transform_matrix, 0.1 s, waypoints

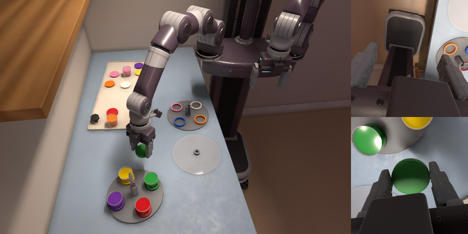R 509 -470 127, 10 -6 -99, -49 -87 0, 58. L 351 -6 323, 0 0 -100, 0 -100 0, 94. Base. Camera 1038 -337 853, -70 -1 -72, -1 100 0
right matrix: 0.867 -0.488 0.096 0.509 -0.485 -0.873 -0.057 -0.470 0.112 0.003 -0.994 0.127; gripper: 0.058
left matrix: 1.000 0.000 0.001 0.351 0.000 -1.000 0.001 -0.006 0.001 -0.001 -1.000 0.323; gripper: 0.094
base: 0.000 0.000 0.000

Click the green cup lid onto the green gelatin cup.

right matrix: 0.872 -0.478 0.106 0.561 -0.475 -0.878 -0.054 -0.450 0.119 -0.003 -0.993 0.131; gripper: 0.044
left matrix: 1.000 0.000 0.001 0.350 0.000 -1.000 -0.001 -0.006 0.001 0.001 -1.000 0.323
base: -0.001 0.000 0.000
